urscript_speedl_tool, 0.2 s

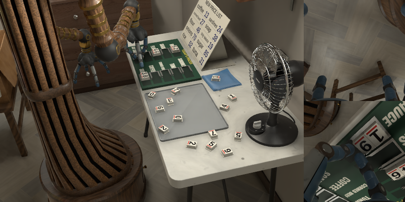R -161 989 1812, 0 100 -1, 98 0 21, 7, tips 0 -13 179, 146 0 157, 1 13 179, -145 0 158. L -477 1207 1982, 0 100 0, 44 0 -90, 195, tips 0 110 179, 110 0 179, 0 -110 179, -110 0 179. Base. Camera 1774, -5 58 81, 100 8 0

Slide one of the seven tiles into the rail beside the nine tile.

speedl(in_tool([0.000, -0.001, -0.021, -0.03, 0.04, 0.00]), a=5) # right
rq_move(247) # right
set_thumb([0.000, 0.000, 0.000]) # right
set_index([0.000, 0.000, 0.000]) # right
set_middle([0.000, 0.000, 0.000]) # right
set_ring([0.000, 0.000, 0.000]) # right
speedl(in_tool([0.000, 0.000, 0.000, 0.00, 0.00, 0.00]), a=5) # left
rq_move(0) # left
set_thumb([0.000, 0.000, 0.000]) # left
set_index([0.000, 0.000, 0.000]) # left
set_middle([0.000, 0.000, 0.000]) # left
set_ring([0.000, 0.000, 0.000]) # left
set_base([0.000, 0.000, 0.00])
